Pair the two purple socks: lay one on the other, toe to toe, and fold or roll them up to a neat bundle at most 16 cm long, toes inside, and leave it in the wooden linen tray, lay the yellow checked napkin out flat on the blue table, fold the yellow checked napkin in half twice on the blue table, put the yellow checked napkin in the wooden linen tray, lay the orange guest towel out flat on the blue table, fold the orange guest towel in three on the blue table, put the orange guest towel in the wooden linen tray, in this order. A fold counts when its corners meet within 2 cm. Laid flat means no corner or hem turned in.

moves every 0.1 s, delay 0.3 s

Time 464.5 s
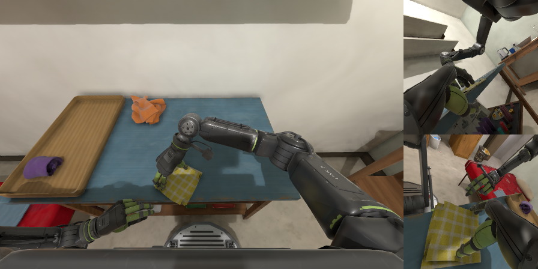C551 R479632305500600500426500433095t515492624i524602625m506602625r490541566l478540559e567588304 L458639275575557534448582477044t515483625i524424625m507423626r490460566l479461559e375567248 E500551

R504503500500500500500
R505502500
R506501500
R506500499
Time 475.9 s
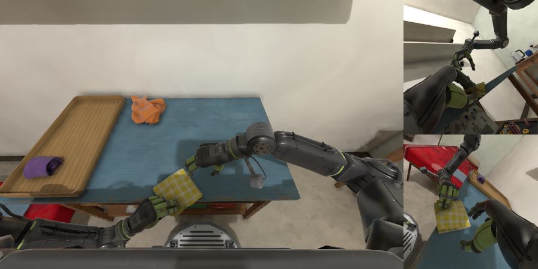C551 R505614302479598500402479500059t515509624i524584625m506584625r490540566l479539560e610586284 L479640280578544545462590478000t514463625i525450625m507445626r490460563l479461557e383586256 E500551

Li497511495r500500497l500500498
Ll500500498
Lr500499497l500500498
Ll500499498
hold
Lr499499499l500499499
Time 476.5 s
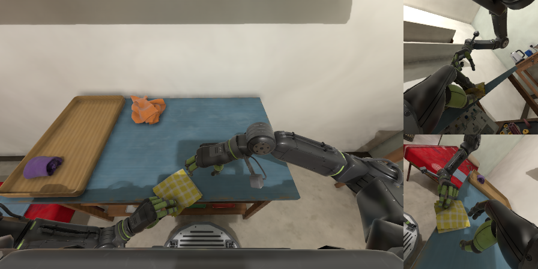C551 R505614302479598500402479500059t515509624i524584625m506584625r490540566l479539560e610586284 L479640280578544545462590478000t513463625i524450625m505446627r491460558l479460553e383586256 E500551

Ll500499499
Lr499499499
Lr500499499
Lr500498499
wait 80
R508498501500502501500t500501500i500499500 L500496501496500499500
R516497502500504502500t500502500 L500491502493500499500
R522496503500505502500t500506500i500497500m500497500r500500499l500500499 L500487503492500500500
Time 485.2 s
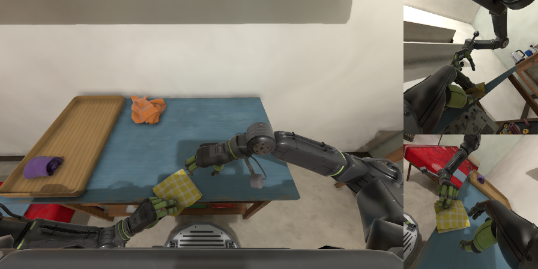C551 R505614302479598500402479500059t515509624i524584625m506584625r490540566l479539560e610586284 L479640280578544545462590478000t513463625i524450625m505446627r490457556l478459551e383586256 E500551

R525495504500505502500t500501500i500499500m500500501r500499500l501500500 L500486503492500500500
R528494505500505502500t500504500i500497500m500497500r500500499l500500499 L500484503492500500500
R530494505500504502500t500499500i500499500m500499500r500500501l500500501 L499483504492500500500
R531493505500505502500 L500483505492500500500
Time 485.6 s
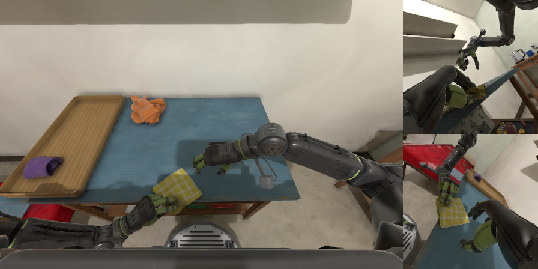C551 R515612303476597502403476508055t515513624i524582625m506583626r490540566l479539559e618583277 L479635281578549540463587467000t513463625i524450626m505447626r490457556l478459551e380581255 E500551

R531493505500505502500t500499500m500499500 L500484505492500500500
R531493505501505502500 L501484507492501504500
R530493505501505502500t500501500i500499500 L501483509491503508500
R528494505500505502500t500506500i500497500m500498500r500500498l500500498 L502483511491503510500
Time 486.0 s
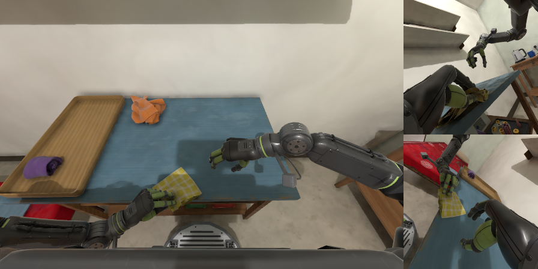C551 R528610306473596504405473515053t515513624i524581625m506581625r490540566l479539560e627576266 L479629283577554533462582457000t513463625i524450626m505447626r490457556l478459551e377574253 E500551

R524495505500504501500t500501500i500499500m500499500r500500499l500500499 L503484511492503509500
R514497503500503501500 L502489507495502506500
Rr500500501 Le498499493
Re500497501 Le499505491
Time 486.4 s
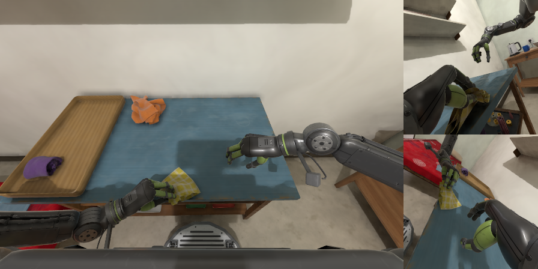C551 R539607308472596507407471521049t515515624i523579625m506580625r490540565l478539559e634568256 L479622287571567522449570449000t513464625i524450625m505447626r490457556l478459551e374566250 E500551

Le500506491
L500499500e500505492
Le500505492
Le500504491
